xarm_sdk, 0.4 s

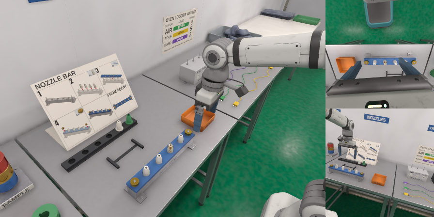R 452 -27 267, 0 0 -100, 0 100 0, 110. Base. Camera 278 504 716, 43 -66 -61, -82 -57 4
arm.set_servo_cartesian([451.9, -27.0, 267.3, -180.0, 0.0, -180.0])
arm.set_gripper_position(850)
base.move(0.0, 0.0, 0.0)

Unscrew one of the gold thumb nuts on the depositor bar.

arm.set_servo_cartesian([451.8, -27.0, 267.1, -180.0, 0.0, -180.0])
base.move(62.9, 0.0, 0.0)
